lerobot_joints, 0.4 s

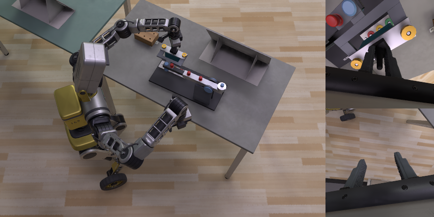R joints 157 52 -128 82 -56 115 -66, 379 -359 430, 0 0 -100, 100 0 0, 59. L joints 103 19 -88 50 -85 102 -156, 582 176 250, 0 1 -100, 12 99 1, 21. Torso joints 359. Base. Camera 117 -895 1826, 15 42 -90, 93 -36 -1
{"right_j1.pos": 157.2, "right_j2.pos": 52.2, "right_j3.pos": -127.7, "right_j4.pos": 81.5, "right_j5.pos": -55.9, "right_j6.pos": 114.6, "right_j7.pos": -66.2, "right_grip.pos": 54, "left_j1.pos": 102.6, "left_j2.pos": 19.4, "left_j3.pos": -88.0, "left_j4.pos": 49.7, "left_j5.pos": -85.3, "left_j6.pos": 102.4, "left_j7.pos": -155.9, "left_grip.pos": 19, "t1.pos": 358.5, "forward.pos": 0.0, "left.pos": 0.0, "turn_left.pos": 0.0}

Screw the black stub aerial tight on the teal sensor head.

{"right_j1.pos": 157.2, "right_j2.pos": 52.2, "right_j3.pos": -127.7, "right_j4.pos": 81.6, "right_j5.pos": -55.9, "right_j6.pos": 114.6, "right_j7.pos": -66.2, "right_grip.pos": 54, "left_j1.pos": 102.6, "left_j2.pos": 19.4, "left_j3.pos": -87.9, "left_j4.pos": 49.8, "left_j5.pos": -85.2, "left_j6.pos": 102.4, "left_j7.pos": -155.8, "left_grip.pos": 44, "t1.pos": 358.5, "forward.pos": 0.1, "left.pos": -0.1, "turn_left.pos": 0.0}
